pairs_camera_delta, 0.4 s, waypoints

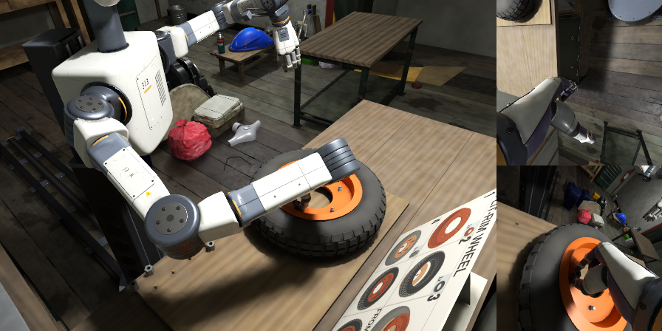R 122 93 859, 7 78 62, -43 -54 73, 5, tips 15 32 124, 16 58 125, 7 45 62, -10 43 56, -22 42 51. L 128 -403 1264, 19 9 98, -21 -97 13, 96, tips 15 12 123, 21 -105 124, 4 -106 125, -13 -107 121, -28 -104 103. Base. Camera 700, -7 -78 -62

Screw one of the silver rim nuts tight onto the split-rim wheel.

R: position x=+0 y=+1 z=+1 rotation rx=+0.0 ry=+0.0 rz=-0.1 grip=-5 thumb thumb_x=+2 thumb_y=+13 thumb_z=-4 index index_x=+3 index_y=-14 index_z=-5 middle middle_x=+0 middle_y=+0 middle_z=+0 ring ring_x=+0 ring_y=+0 ring_z=+0 little little_x=+1 little_y=-1 little_z=+1 | L: position x=+0 y=+0 z=+0 thumb thumb_x=+0 thumb_y=+0 thumb_z=+0 index index_x=+0 index_y=+0 index_z=+0 middle middle_x=+0 middle_y=+1 middle_z=+0 ring ring_x=+0 ring_y=+0 ring_z=+0 little little_x=+0 little_y=+0 little_z=+0 | base forward=+0 left=+0 turn_left=+0.0
